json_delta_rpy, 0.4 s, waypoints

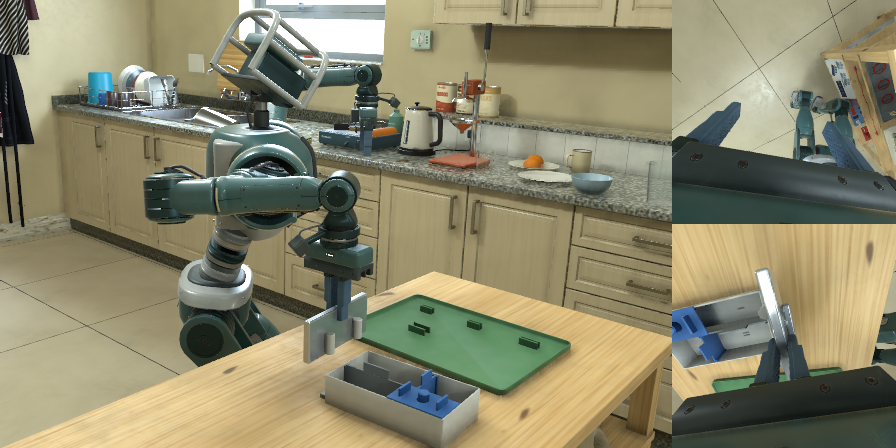R 178 -576 137, 1 1 -100, -77 64 0, 12. L 316 332 270, 0 0 -100, 0 -100 0, 110. Base. Camera 90 -1708 599, 7 96 -26, 100 -6 3

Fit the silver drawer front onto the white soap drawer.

{"right": {"position": {"x": -1.6, "y": -2.3, "z": -10.6}, "rotation": {"roll": -0.2, "pitch": -0.1, "yaw": -0.9}, "grip": 0.00}, "left": {"position": {"x": 0.0, "y": 0.2, "z": -0.3}}}
